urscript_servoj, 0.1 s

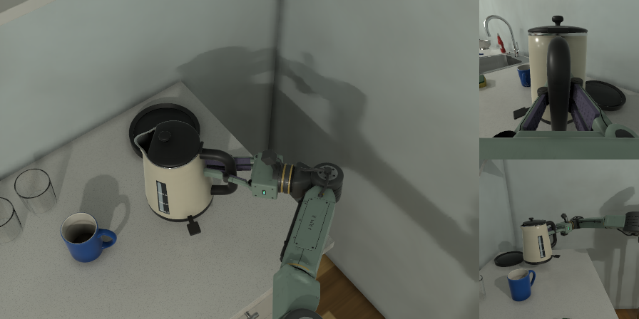R joints -52 113 91 111 153 97 -99, 868 118 172, 76 65 -7, 65 -76 0, 11. Torso joints 580. Camera 242 547 1306, 44 -36 -82, -61 -79 1
servoj([-0.9113, 1.9797, 1.5820, 1.9314, 2.6758, 1.6848, -1.7345])
rq_move(232)
set_torso([0.580])

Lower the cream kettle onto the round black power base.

servoj([-0.8018, 1.9633, 1.6324, 1.7830, 2.7244, 1.6130, -1.7088])
rq_move(255)
